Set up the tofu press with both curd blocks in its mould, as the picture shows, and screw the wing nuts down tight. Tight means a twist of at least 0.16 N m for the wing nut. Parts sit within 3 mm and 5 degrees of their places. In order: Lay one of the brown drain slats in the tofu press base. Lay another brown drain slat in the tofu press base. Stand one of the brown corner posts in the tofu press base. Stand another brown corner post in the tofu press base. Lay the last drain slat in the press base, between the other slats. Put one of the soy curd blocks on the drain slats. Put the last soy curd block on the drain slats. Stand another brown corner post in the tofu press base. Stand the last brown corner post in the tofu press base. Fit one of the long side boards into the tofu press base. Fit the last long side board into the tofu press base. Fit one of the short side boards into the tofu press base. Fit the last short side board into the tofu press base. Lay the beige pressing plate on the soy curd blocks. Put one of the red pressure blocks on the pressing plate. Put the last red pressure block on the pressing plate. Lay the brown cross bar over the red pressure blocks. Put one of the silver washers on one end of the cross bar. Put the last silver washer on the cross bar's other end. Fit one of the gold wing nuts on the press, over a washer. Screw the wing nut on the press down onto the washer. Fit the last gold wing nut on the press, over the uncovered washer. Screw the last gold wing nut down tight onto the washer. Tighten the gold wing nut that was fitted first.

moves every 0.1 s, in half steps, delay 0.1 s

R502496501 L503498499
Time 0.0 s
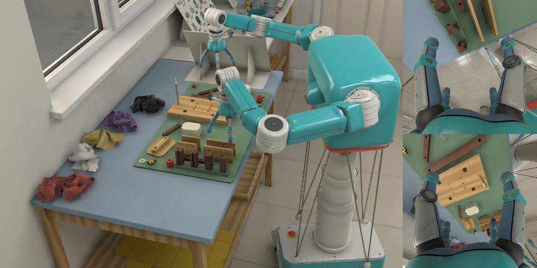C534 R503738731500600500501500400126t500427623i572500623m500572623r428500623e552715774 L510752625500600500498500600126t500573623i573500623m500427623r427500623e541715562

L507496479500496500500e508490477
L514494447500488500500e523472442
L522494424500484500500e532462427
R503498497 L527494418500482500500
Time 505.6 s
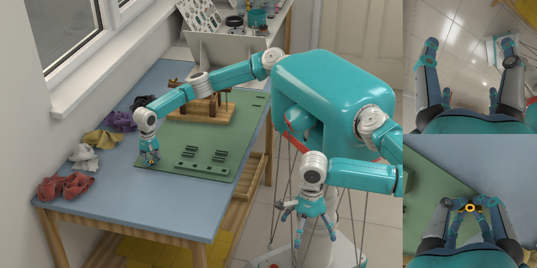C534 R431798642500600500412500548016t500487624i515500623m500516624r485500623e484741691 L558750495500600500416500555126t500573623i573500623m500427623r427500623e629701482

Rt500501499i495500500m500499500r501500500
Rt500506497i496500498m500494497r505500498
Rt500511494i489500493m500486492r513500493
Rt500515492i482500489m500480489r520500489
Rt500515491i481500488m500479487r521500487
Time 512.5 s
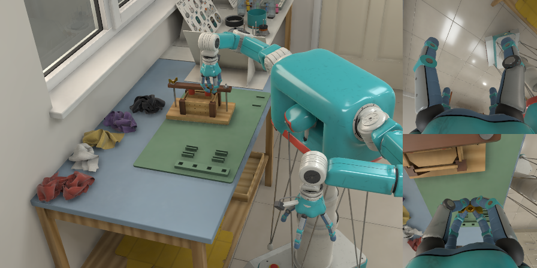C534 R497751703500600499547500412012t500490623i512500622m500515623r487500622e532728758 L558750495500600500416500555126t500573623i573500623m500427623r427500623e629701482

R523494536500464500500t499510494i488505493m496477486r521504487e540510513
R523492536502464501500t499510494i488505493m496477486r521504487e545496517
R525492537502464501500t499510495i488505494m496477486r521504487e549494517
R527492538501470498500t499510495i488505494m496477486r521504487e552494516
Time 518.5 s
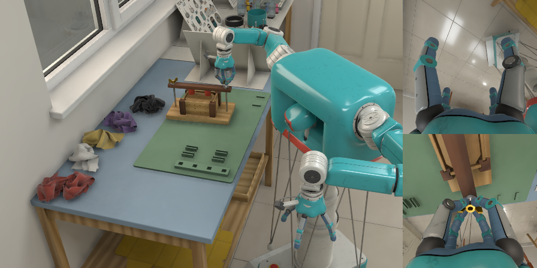C534 R510756725500600500596500528012t500489624i512500622m500515623r487500623e565727765 L558750495500600500416500555126t500573623i573500623m500427623r427500623e629700482

Rt498510495i490506495m495477486r521506487
Rt498510495i490506495m495477486r521506487
R500498500t498510495i490506495m495477486r520506487
R500500500t498510495i490506495m495477486r520506487
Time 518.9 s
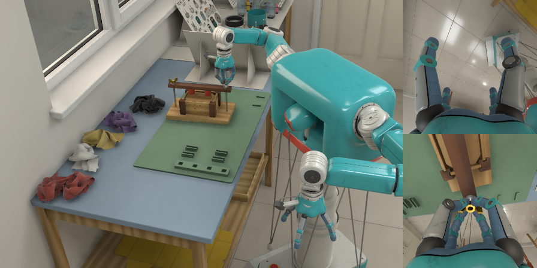C534 R510756725500600500596500528012t500489624i512500622m500515623r487500622e565727765 L558750495500600500416500555126t500573623i573500623m500427623r427500623e629700482

R500500500t498510495i490506495m495477486r520506487
R500500500t498510495i490506495m495477487r520506488
R500500500t498510495i490506495m495477487r520506488
R502500501t498510495i490506495m495477486r520506488
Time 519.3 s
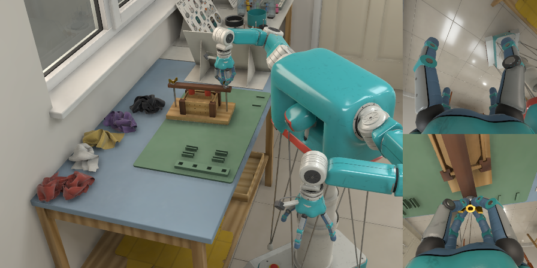C534 R510757724500600500596500528012t500490624i512500622m500515623r487500622e565727765 L558750495500600500416500555126t500573623i573500623m500427623r427500623e629700482

R502500501t498509495i490506495m495477486r520506488
R501502498t498510495i490506495m495477486r520506488
Rt498510495i489506495m495477486r520506488
R503500499t498510495i489506495m495477486r520506488
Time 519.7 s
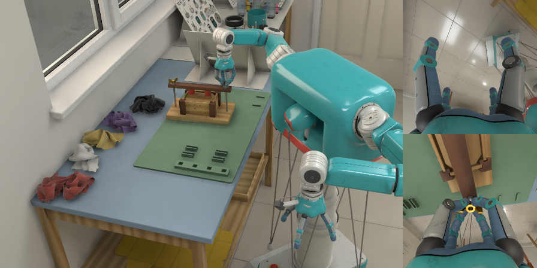C534 R510757724500600500596500528012t500490624i512500622m500515623r487500622e565728765 L558750495500600500416500555126t500573623i573500623m500427623r427500623e629700482

R502502501t498510495i489506495m495477486r520506488
Rt498510495i489506494m495477486r520506488
R502500501t498510495i489506494m495477486r520506488
R502500501t498510495i489506494m495477486r520506488
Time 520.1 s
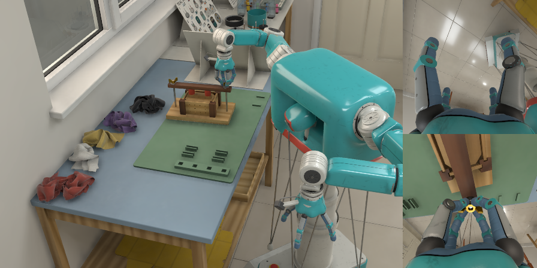C534 R511758724500600500596500528012t500489624i512500623m500515623r487500622e565728765 L558750495500600500416500555126t500573623i573500623m500427623r427500623e629700482

R502500501t498510495i489506494m495477486r520506488
R502496501t498510494i489506494m495477486r520506488
Rt498510494i489506494m495477486r520506488
Rt498510494i489506494m495477486r520506488
Rt498510495i489506494m495477486r520506488
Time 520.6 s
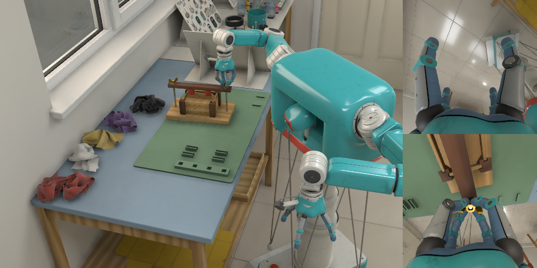C534 R510759725500600500596500528012t500489623i512500622m500515623r487500622e566728765 L558750495500600500416500555126t500573623i573500623m500427623r427500623e629700482

Rt498510495i489506494m495477486r520506488
Rt498510495i489506494m495477486r520506488
Rt499507496i492503496m498482490r515504491
Rt500503499i497502499m498494498r505502498
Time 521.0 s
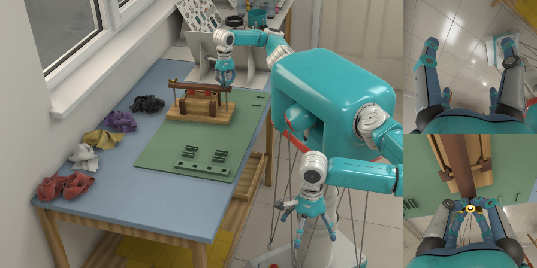C534 R510759725500600500596500528012t500489623i512500622m500515623r487500622e566728765 L558750495500600500416500555126t500573623i573500623m500427623r427500623e629700482

Rt500499500i501500500m500501500r499500500
Rt500498500i502500500m500502500r498500500
Rt500497500i503500500m500503500r497500500
Rt500496500i504500500m500504500r497500500
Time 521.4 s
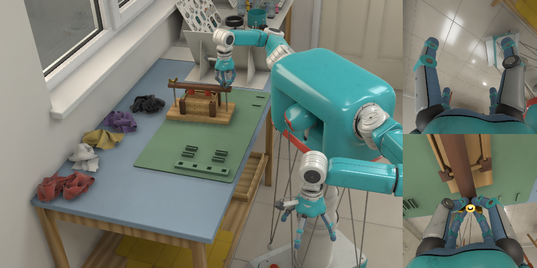C534 R511758725500600500596500528017t500487624i514500623m500517624r484500623e566728765 L558750495500600500416500555126t500573623i573500623m500427623r427500623e629700482

Rt500492500i507500500m500506500r493500500
R500498500t500494499i505500500m500503499r496500500
Ri504500500
hold
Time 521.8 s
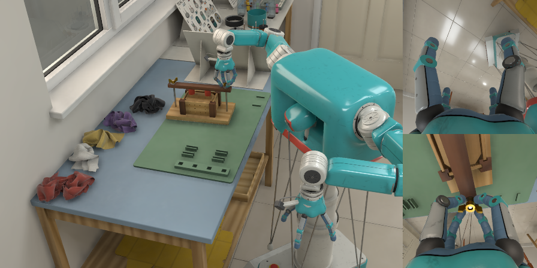C534 R511759725500600500596500528028t500480623i520500623m500521623r479500623e566728765 L558750495500600500416500555126t500573623i573500623m500427623r427500623e629700482

Rm500499500
R500496500
R500494500
R503492499
hold
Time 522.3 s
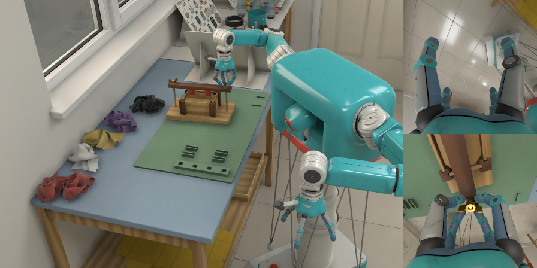C534 R511758724500600500596500528027t500480623i521500623m500521623r479500623e565728765 L558750495500600500416500555126t500573623i573500623m500427623r427500623e629700482

hold
hold
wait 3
R503496499
hold
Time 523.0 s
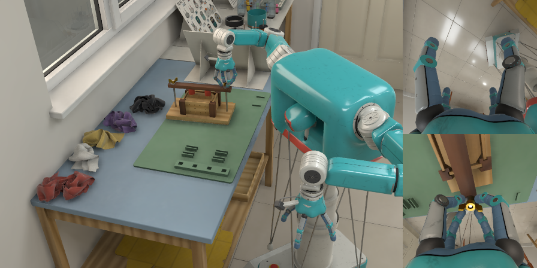C534 R511758724500600500596500528027t500480623i521500623m500520623r479500623e566728765 L558750495500600500416500555126t500573623i573500623m500427623r427500623e629700482

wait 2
Rt500504500i496500500m500496500r505500500
hold
Rt500504500i496500500m500496500
Rt500504500i496500500m500495500r505500500
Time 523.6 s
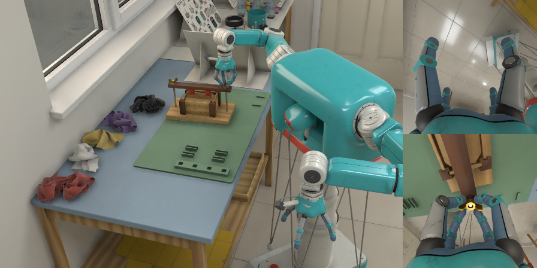C534 R511758724500600500596500528021t500483623i518500623m500518623r483500623e566728765 L558750495500600500416500555126t500573623i573500623m500427623r427500623e629700482

Rt500504500i496500500r505500500
Rt500504500i495500500m500495500r505500500
Rt500505500i501500500m500500499r505500500
Rt500502499i496500498m500496498r504500498
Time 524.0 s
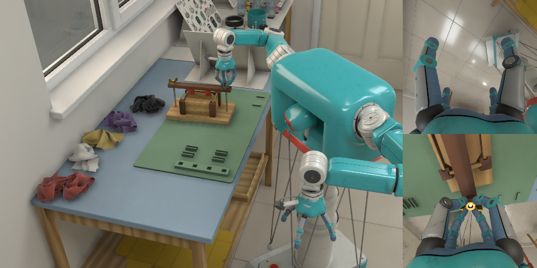C534 R511758724500600500596500528015t500487624i516500623m500515623r487500624e566728765 L558750495500600500416500555126t500573623i573500623m500427623r427500623e629700482

Rt500505497i490500495m500490495r509500495
Rt500504497i491500496m500491496r507500496
hold
Ri493500497m500493497
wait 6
R500496500500540500500
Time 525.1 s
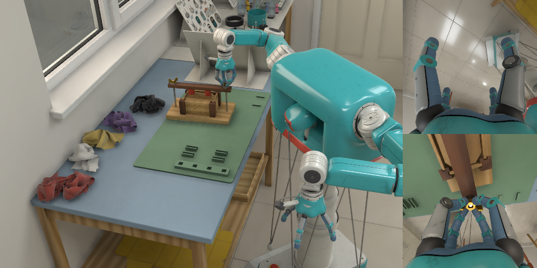C534 R511758724500600500596500528014t500487623i515500623m500514623r488500623e566728765 L558750495500600500416500555126t500573623i573500623m500427623r427500623e629700482

R500496500500580500500
R500498500500594500500
R498498499500596500500
R500496500500596500500
